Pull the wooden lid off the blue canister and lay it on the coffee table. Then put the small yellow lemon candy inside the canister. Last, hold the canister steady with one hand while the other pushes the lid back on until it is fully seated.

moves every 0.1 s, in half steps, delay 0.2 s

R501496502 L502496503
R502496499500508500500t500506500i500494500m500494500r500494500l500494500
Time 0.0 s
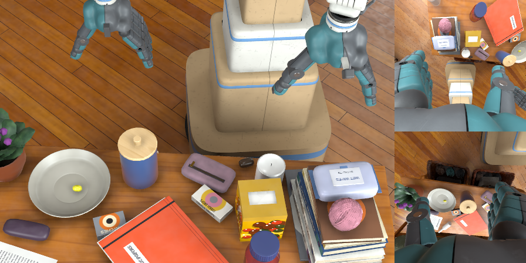C553 R447806547500600501600500507157t500404681i543593684m514593684r486593684l457593684e427736626 L572760479500600500400500492156t500597680i543407683m514407683r486407683l457407683e599722552

R502494493500522500500t500511500i500489500m500489500r500489500l500489500
R503492488498536501500t500511500i500489500m500489500r500489500l500489500
R504492482498550501500t500510499i500490500m500490500r500490500l500490500
R505492479498556501500t500501500i500501500m500501500r500501500l500501500
R503490478498558501500t500508502i500497501m500497501r500497501l500497501
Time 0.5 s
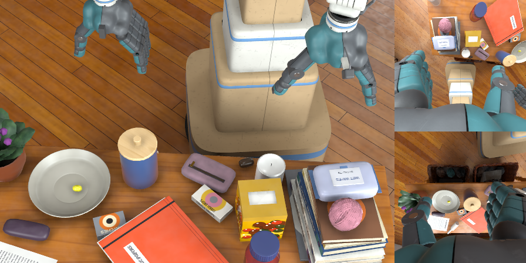C553 R448805543500600500598500481141t500415681i543581684m514581684r486581684l457581684e428737624 L572760479500600500400500492156t500597680i543407683m514407683r486407683l457407683e599722552

R503490478497560500500t500502499i500498499m500498499r500498499l500498499
R505490476497562500500t500504501i500498500m500498500r500498500l500498500
R506490478498560501500t500510502i500496501m500496501r500496501l500496501
R506490478500560500500t500498499i500501500m500501500r500501500l500501500
R508490477499560498500t500504500i500497500m500497500r500497500l500497500
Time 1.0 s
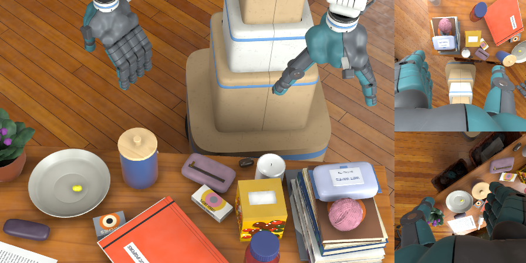C553 R448804537499600499575500434134t500419682i543579684m514579684r486579684l457579684e430740619 L572760479501600500400500492156t500597680i543407683m514407683r486407683l457407683e599722552

R507490480497560500500t500496498i500500499m500500499r500500499l500500499
R507488480497560500500t500502500
R509488478499560498500t500509501i500497500m500497500r500497500l500497500
R511488477499560498500t500498499i500501500m500501500r500501500l500501500
R509488478499560498500
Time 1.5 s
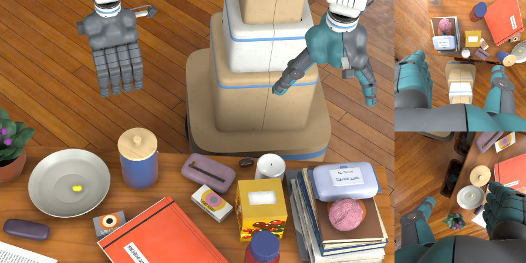C553 R450802531499600499525499403131t500421682i543577684m514577684r486577684l457577684e433743613 L572760479501600500400500492156t500597680i543407683m514407683r486407683l457407683e599722552

R510488480499560498500
R512488479499560498500
R512486479498560501500
R512486479498560501500
R513486481499560498500
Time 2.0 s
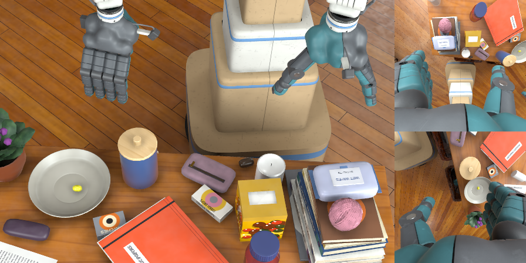C553 R453800524499600499467499406132t500420681i543578684m514578684r486578684l457578684e437745606 L572760479501600500400500492156t500597680i543407683m514407683r486407683l457407683e599722552

R513486481499560498500
R513486481499560498500
R515486479499562498500
R514484482499560498500
R516484481499560498500
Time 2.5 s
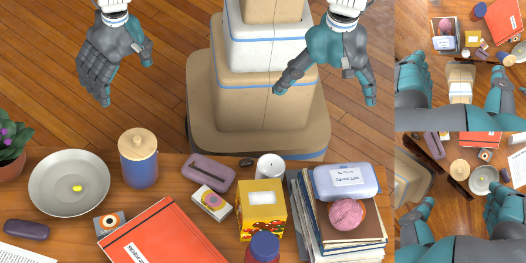C553 R456797518499600499420499440133t500420681i543578684m514578684r486578684l457578684e441747599 L572760478501600500400500492156t500597680i543407683m514407683r486407683l457407683e599722552

R516484481499560498500
R516484481499560498500
R514484482500558500500
R515484484502554499500
R515486487500548497500
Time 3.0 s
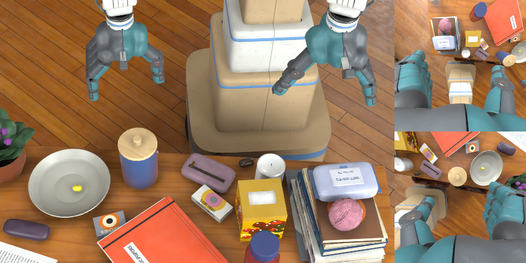C553 R460793511499600499400499500133t500420681i543578684m514578684r486578684l457578684e446748591 L572760478501600500400500492156t500597680i543407683m514407683r486407683l457407683e599722552

R512488489499538498500
R510488493500530500500
R508490494500522500500
R506494498500514500500
hold
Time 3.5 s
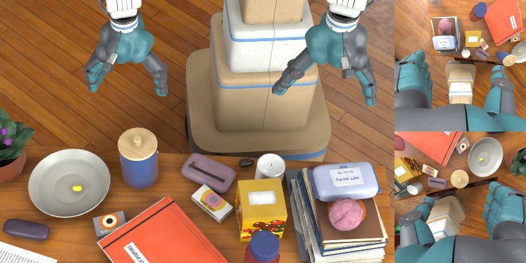C553 R463791508500600500406500534133t500420681i543578684m514578684r486578684l457578684e449748587 L572760478500600500400500492156t500597680i543407683m514407683r486407683l457407683e599722552

hold
hold
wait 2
R502492503
hold
R502494503
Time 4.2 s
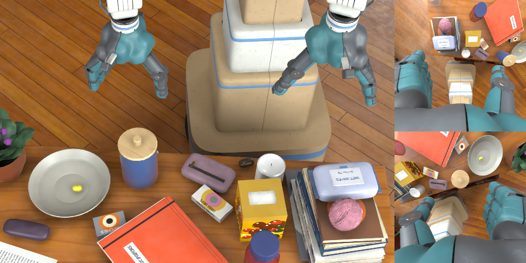C553 R463791508500600500407500537133t500420681i543578684m514578684r486578684l457578684e449748586 L572760478500600500400500492156t500597680i543407683m514407683r486407683l457407683e599722552

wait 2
L501498504
R502504503e505508494 L501506504e499498496
R502516503e504520492 L504518505e501510494
R501528502e504532492 L504528505e500522493
R501534502e504538492 L501536502e500528493
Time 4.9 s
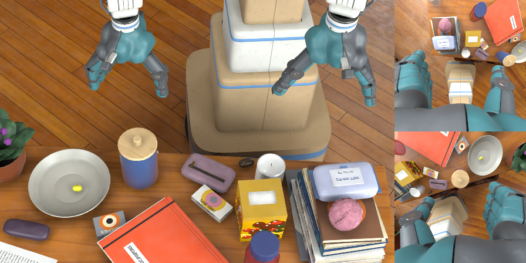C553 R463792508500600500407500537133t500420681i543578684m514578684r486578684l457578684e449750586 L572761479500600500400500492156t500597680i543407683m514407683r486407683l457407683e598725553

R501542502e505544494 L501548502e500534493
R501548504e506546495 L502556503e499538496
R501544504e505544494 L504550505501500502500e501534494
R502536503e504540492 L501544504e500530493
R501532502e503538490 L502540503502500499500e498528491
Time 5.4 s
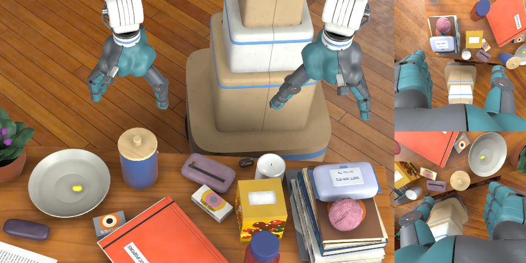C553 R463805508500600500407500537133t500420681i543578684m514578684r486578684l457578684e449762586 L572775478500600500400500492156t500597680i543407683m514407683r486407683l457407683e599737553

R501534502e503540490 L502544506e498532491
R501536502e503542490 L501548504501500502500e500536493
R502538503e504542492 L501550504501500502500e501536492
R502536503e501540492 L504546505503500500500e501534492
R500536503e501540492 L504546505e500534490
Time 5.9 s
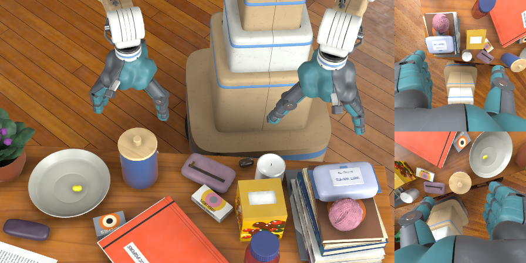C553 R463816508500600500407500537133t500420681i543578684m514578684r486578684l457578684e448773586 L572788479500600502400500492156t500597680i543407683m514407683r486407683l457407683e598750552

R500536503e501540492 L502550503e500536493
R501536502e503540490 L501550504503500500500e500534493
R501534502e503540490 L501548504e500534490
R501536502e501540492 L504550505503500500500e501538492
R501534502e501540492 L504550505e500538493
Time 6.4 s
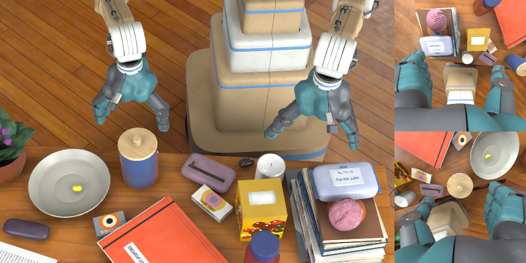C553 R463827508500600500407500537133t500420681i543578684m514578684r486578684l457578684e447784586 L572803479500600504400500492156t500597680i543407683m514407683r486407683l457407683e599762551

R502534503e501540492 L501550504503500500500e500536493
R501534502e500540490 L501550504e498536491
R501532502e498538491 L502546506503500500500e500538490
R501522502e494534489 L502536506e500536490
R501512502e497522490 L502522503e500520490
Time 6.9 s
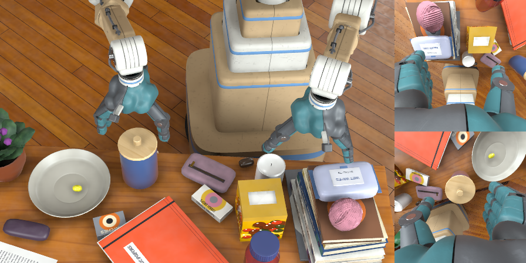C553 R463838508500600500407500537133t500420681i543578684m514578684r486578684l457578684e445794586 L572818479500600507400500492156t500597680i543407683m514407683r486407683l457407683e599775551

Re503510490 Le498502491
hold
hold
L501500504
hold
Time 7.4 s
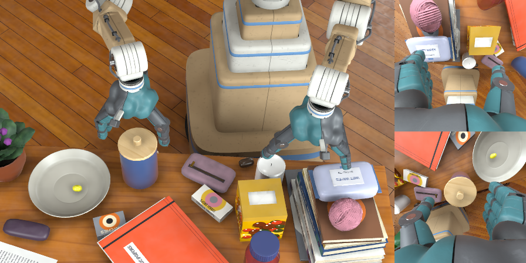C553 R463840508500600500407500537133t500420681i543578684m514578684r486578684l457578684e444796585 L572822480500600507400500492156t500597680i543407683m514407683r486407683l457407683e599779550

R501500502
R498516501
R496536501
R497554500
R500560500
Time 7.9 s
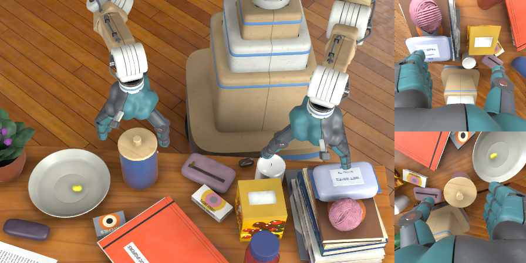C553 R463844508500600500407500537133t500420681i543578684m514578684r486578684l457578684e445798586 L572822480500600507400500492156t500597680i543407683m514407683r486407683l457407683e599780550

R501558502
R500548503t500502500i500498500m500498500r500498500l500498500
R501536502t500504500i500496500m500496500r500496500l500496500
R501526502
R501512502t500504500i500496500m500496500r500496500l500496500
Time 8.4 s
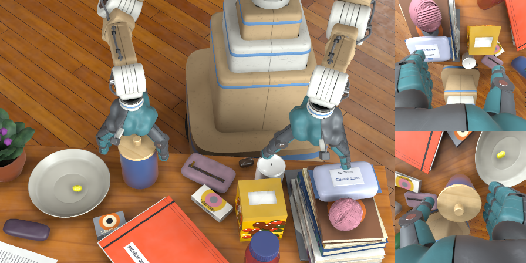C553 R462858508500600501407500537133t500420681i543578684m514578684r486578684l457578684e450804588 L572822480500600507400500492156t500597680i543407683m514407683r486407683l457407683e599780550

Rt500501500i500501500m500501500r500501500l500501500
Rt500508501i500497500m500497500r500497500l500497500
Rt500503500i500496500m500496500r500496500l500496500
Rt500504500i500496500m500496500r500496500l500496500
Rt500503500i500496500m500496500r500496500l500496500
